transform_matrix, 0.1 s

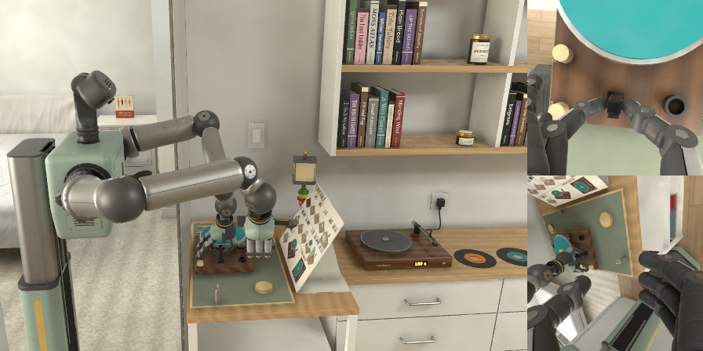R 539 -287 335, 7 61 -79, -9 -78 -61, 50, tips 0 -35 145, 23 33 147, 0 33 147, -23 33 146. L 459 152 91, -6 38 -92, 100 1 -6, 15, tips 0 17 145, 23 -80 144, 0 -16 147, -23 -77 145. Base. Camera 367 -1552 954, 13 94 -32, 99 -14 2
right matrix: 0.993 -0.093 0.074 0.539 -0.118 -0.784 0.609 -0.287 0.001 -0.614 -0.789 0.335; gripper: 0.050; thumb: 0.000 -0.035 0.145; index: 0.023 0.033 0.147; middle: 0.000 0.033 0.147; ring: -0.023 0.033 0.146
left matrix: 0.018 0.998 -0.058 0.459 0.923 0.006 0.385 0.152 0.384 -0.061 -0.921 0.091; gripper: 0.015; thumb: 0.000 0.017 0.145; index: 0.023 -0.080 0.144; middle: 0.000 -0.016 0.147; ring: -0.023 -0.077 0.145
base: 0.000 0.000 0.000

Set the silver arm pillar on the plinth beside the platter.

right matrix: 0.993 -0.093 0.074 0.539 -0.119 -0.784 0.609 -0.287 0.002 -0.614 -0.789 0.335; index: 0.023 0.033 0.146
left matrix: 0.018 0.998 -0.058 0.458 0.923 0.006 0.385 0.152 0.384 -0.061 -0.921 0.091; gripper: 0.023; thumb: 0.000 0.021 0.145; index: 0.023 -0.094 0.136; middle: 0.000 -0.020 0.147; ring: -0.023 -0.094 0.136
